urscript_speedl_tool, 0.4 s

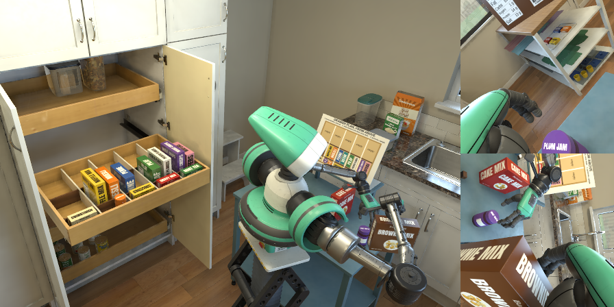R 709 984 1172, 51 86 -8, 14 1 99, 47, tips 16 16 124, 24 78 125, 7 78 125, -10 42 56, -22 42 51. L 722 1205 1441, 4 99 -11, -40 12 91, 66, tips 15 -6 125, 24 -87 125, 7 -87 125, -10 -40 66, -22 -39 60. Base. Camera 2153, 2 50 86, 100 -4 0

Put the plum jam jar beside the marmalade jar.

speedl(in_tool([0.000, 0.000, 0.000, 0.00, 0.00, 0.00]), a=5) # right
rq_move(170) # right
set_thumb([0.000, 0.000, 0.000]) # right
set_index([0.000, 0.000, 0.000]) # right
set_middle([0.000, 0.000, 0.000]) # right
set_ring([0.000, 0.000, 0.000]) # right
set_little([0.000, 0.000, 0.000]) # right
speedl(in_tool([0.000, 0.000, 0.007, 0.00, 0.00, 0.00]), a=5) # left
rq_move(79) # left
set_thumb([0.000, 0.000, 0.000]) # left
set_index([0.000, 0.000, 0.000]) # left
set_middle([0.000, 0.000, 0.000]) # left
set_ring([0.000, 0.000, 0.000]) # left
set_little([0.000, 0.000, 0.000]) # left
set_base([0.000, 0.000, 0.000])
